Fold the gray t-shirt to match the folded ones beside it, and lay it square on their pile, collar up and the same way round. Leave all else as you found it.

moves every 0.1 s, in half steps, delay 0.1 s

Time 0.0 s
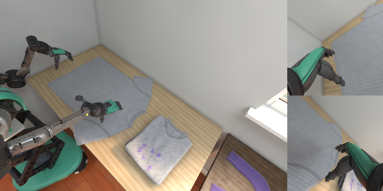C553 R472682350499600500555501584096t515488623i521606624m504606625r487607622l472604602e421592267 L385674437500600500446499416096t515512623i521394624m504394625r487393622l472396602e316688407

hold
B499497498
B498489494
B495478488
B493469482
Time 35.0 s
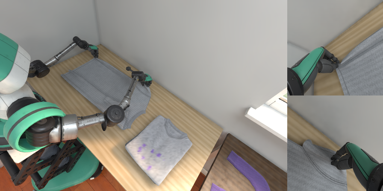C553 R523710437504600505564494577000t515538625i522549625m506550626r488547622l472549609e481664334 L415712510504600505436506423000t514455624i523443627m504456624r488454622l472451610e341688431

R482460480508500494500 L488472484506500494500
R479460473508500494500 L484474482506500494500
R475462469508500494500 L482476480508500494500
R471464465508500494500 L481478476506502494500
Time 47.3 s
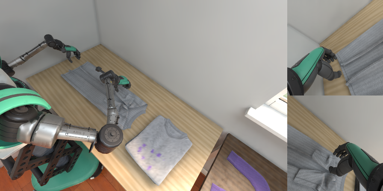C553 R482689404500600500564500577044t515517624i521576626m504576625r488577621l472579609e482641299 L387693471500600500436500423044t515483625i521423625m504424625r488423622l472421609e305672408

R514498482500504500500 L524498495502504500500 B499502510
R516498480500504500500 L526500497502504500500 B498502512
R519498478500506500500 L530500497500506498500 B498502513
R521498476500506500500 L534498495500506498500 B498502515
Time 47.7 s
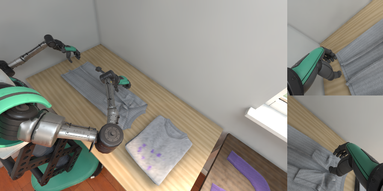C553 R482688404500600500564500577044t515517624i521576626m504576625r488577621l472579609e482640299 L387693471500600500436500423044t515483625i521423625m504424625r488423622l472421609e305673408

R523500475500506500500 L536498495500506500500 B498502516
R523500473500506500500 L540498495500506500500 B498502517
R525500471500508500500 L544500493500508500500 B497503518
R527498469500508500500 L546500493500508500500 B497503519
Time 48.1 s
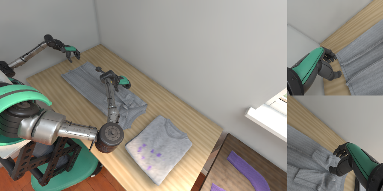C553 R482689403500600500564500577044t515517624i521576626m504576625r488577621l472579609e482638299 L388693471500600500436500423044t515483625i521423625m504424625r488423622l472421609e306673407

R527498467500508500500 L546498493500508500500 B497503520
R529498465498508500500 L548498493500508500500 B497503522
R533502463498510500500 L552500493502510500500 B497503523
R533500463500510500500 L554500493502510498500 B497503523
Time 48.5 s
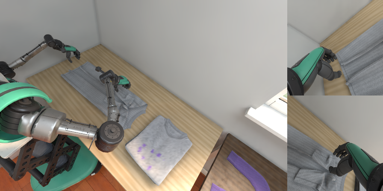C553 R482689403500600500564500577044t515517624i521576626m504576625r488577621l472579609e483635300 L387693471500600500436500423044t515483625i521423625m504424625r488423622l472421609e307673406

R533498463500510500500 L554498491500510498500 B497504523
R533498461500508500500 L556498491500508500500 B497504524
R533498459500510500500 L556498491500510500500 B497504525
R535500459500510500500 L558500493500510500500 B496503526
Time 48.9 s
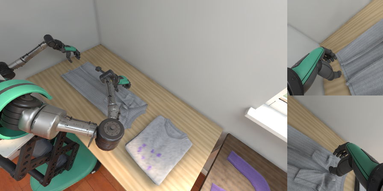C553 R482689404500600500564500577044t515517624i521576626m504576625r488577621l472579609e483631300 L387692471500600500436500423044t515483625i521423625m504424625r488423622l472421609e308672404

R535500459500510500500 L560498491500510500500 B496504526
R535498459500510500500 L562498489502510500500 B497504526
R537500457500510500500 L560498491502510498500 B497504526
R535500459500510500500 L558502493500510498500 B496503526
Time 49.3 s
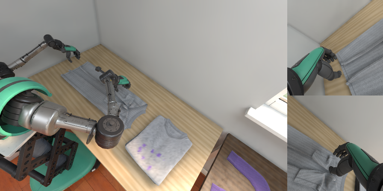C553 R482689404500600500564500577044t515517624i521576626m504576625r488577621l472579609e483625301 L387693471500600500436500423044t515483625i521423625m504424625r488423622l472421609e309671402

R535500457500510500500 L560500491500510500500 B496504526
R535498457500510500500 L562496489500510500500 B497504526
R535498459498510500500 L560498491500510500500 B497504526
R535500461498510500500 L558500493500510498500 B496503526
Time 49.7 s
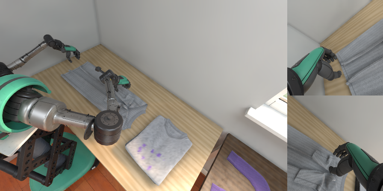C553 R482688404500600500563500577044t515517624i521576626m504576625r488577621l472579609e483619303 L387692471500600499436499423044t515483625i521423625m504424625r488423622l472421609e310669400

R535500461500510500500 L558500493502510498500 B496504525
R533498459500510500500 L556498489502510500500 B497504524
R533498461500510500500 L554496491502510500500 B497504524
R531500465500510500500 L552500493500508500500 B497503524
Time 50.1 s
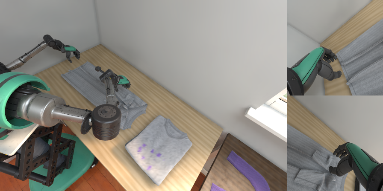C553 R482688404500600500564500577044t515517624i521576626m504576625r488577621l472579609e481612305 L386692471500600500436500423044t515483625i521423625m504424625r488423622l472421609e311666398

R531502465500508500500 L552500493500508500500 B497503523
R531500465500508500500 L550500493500508500500 B497503521
R529498467500508500500 L546498495500508498500 B497503520
R527498469500508500500 L544498493500508498500 B497503519
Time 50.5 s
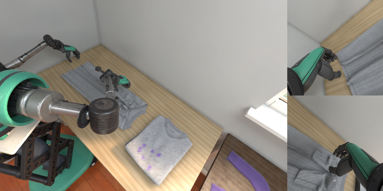C553 R482689404500600500563499577044t515517624i521576626m504576625r488577621l472579609e480606307 L387693471500600500436500423044t515483625i521423625m504424625r488423622l472421609e312663396

R525500471500508500500 L542498493500508500500 B497503519
R523500473500508500500e494486480 L540500495502506500500 B498502518
R521498474500506500500 L536498497502506500500 B498502516
R523498479500506500500 L534498497500506500500 B498502514
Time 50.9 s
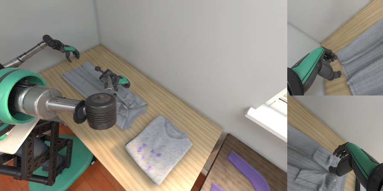C553 R481688404500600501564499577044t515517624i521576626m504576625r488577621l472579609e478602308 L386692472500600500437500423044t515483625i521423625m504424625r488423622l472421609e313660394

R519504476 L532502495500506500500 B498502513
R516498480500504500500 L526498497 B499502512
R514498484500504500500 L524498497500504500500 B499502511
R512500486500504500500 L520500498 B499501509
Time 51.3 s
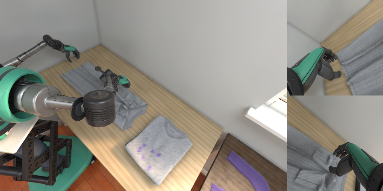C553 R481688405500600500563499577044t515517624i521576626m504576625r488577621l472579609e477600310 L386692471500600500436500423044t515483625i521423625m504424625r488423622l472421609e313658392

R508500488498504500500 L516500498 B499501508
R508500490 L514498498502502500500 B499501506
R506498494500502500500 L510498498 B499501504
R504498494 B499500503
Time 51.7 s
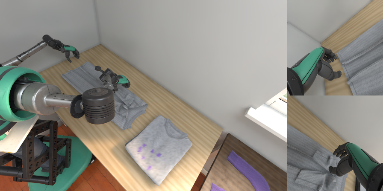C553 R481689404500600500564500577044t515517624i521576626m504576625r488577621l472579609e476599311 L386692471500600500437500423044t515483625i521423625m504424625r488423622l472421609e314657391

L502500500
hold
hold
hold
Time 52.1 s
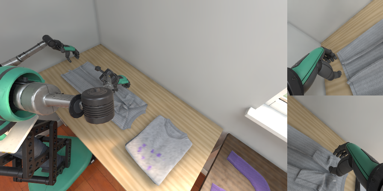C553 R481689404500600500563500577044t515517624i521576626m504576625r488577621l472579609e476598311 L386693471500600500437500422044t515483625i521423625m504424625r488423622l472421609e314657391

hold
R496498506t500499500i500501500m500501500r500501500l500501500 L498498498500498500500t500501500m500499500r500499500l500499500
R494500512500498500500 L496500494500496500500e488502502
R494500516500496500500 L492500492500494500500e482504502
R494500518500496500500 L490500492500492500500e480506502
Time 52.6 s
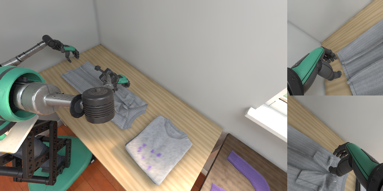C553 R481689406500600500562500578045t515516624i521577626m504577625r488577621l472580609e477599312 L385692471500600501439500421045t515484625i521423625m504423625r488422622l472420609e312657391

R489498522500496500500 L490502488500490500500e482508500
R487498526500496500500 L488502486500486500500e478510497
R487498530500494500500 L486502482500484500500e476510497
R485500534500494500500 L484504480498482500500e478514493
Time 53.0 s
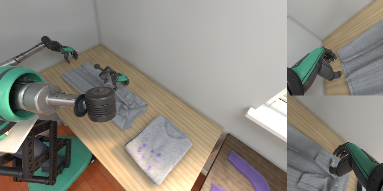C553 R479688411500600500560500580046t515516624i521577626m504577625r488577621l472580609e478603315 L383693468500600501445501416045t515484625i521423625m504423625r488422622l472420609e307659391

R481500540500492500500 L483506478498478500500e482518488
R479500544500492500500 L479508475500474500500
R475500549500490500500 L479510473500472500500
R473498555502488500500 L479512473500470500500
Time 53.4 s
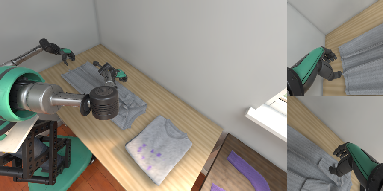C553 R474689420500600499555501584046t515516624i521577626m504577625r488577621l472580609e479610322 L379694463500600501463501407046t515484625i521423625m504423625r488422622l472420609e304664388

R467500561502486500500 L477514475500468500500
R462500565500486500500 L477516475498468500500
R458502569500484500500 L479518477498466500500
R454500573500484500500 L480520482498466502500
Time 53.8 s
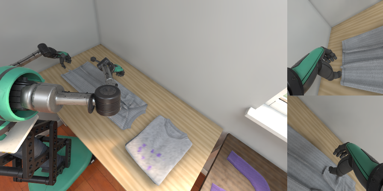C553 R467689434500600499546501589046t515516624i521577626m504577625r488577621l472580609e479619332 L374698458501600500485500401046t515484625i521423625m504423625r488422622l472420609e303668383

R448502573502482500500 L482524484498468502500
R444502575502480498500 L484526486498468500500
R440504573502480498500 L484530488498470500500
R434502570500480500500 L486530490498474500500
